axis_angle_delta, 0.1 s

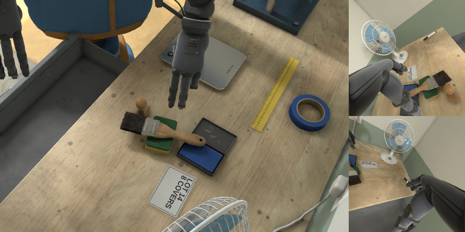R 514 -198 441, 0 0 -100, 100 0 0, 96, tips 17 -13 122, 29 106 124, 6 107 125, -18 107 121. L 589 146 351, 0 -1 -100, -95 32 0, 96, tips 17 11 122, 29 -105 124, 6 -105 125, -13 -41 66. Camera 1189 -87 1168, -52 20 -83, 23 97 9

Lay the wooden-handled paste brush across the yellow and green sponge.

right position: 0.0 0.0 0.0; rotation: -0.60 -0.79 0.12 0.1
left position: -0.3 0.0 0.3; rotation: 0.11 0.30 0.95 0.6; thumb: 0.0 -0.1 0.0; index: 0.0 0.0 0.0; middle: 0.0 0.0 0.0; ring: 0.0 0.0 -0.1
